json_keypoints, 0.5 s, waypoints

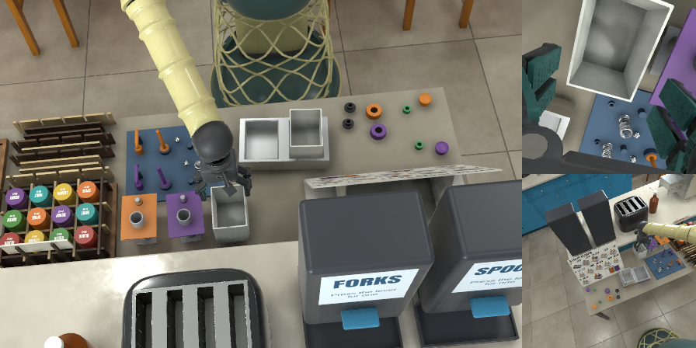R 881 -145 948, 1 0 -100, 5 -100 0, 94. Camera 1534 -13 2289, -46 -3 -89, 5 100 -5
{"arm": {"points": [880.6, -145.2, 1068.2, 878.7, -87.8, 948.5, 884.2, -201.4, 948.0]}}

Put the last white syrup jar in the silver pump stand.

{"arm": {"points": [880.3, -141.2, 1009.0, 879.3, -84.1, 889.1, 883.8, -197.7, 888.9]}}
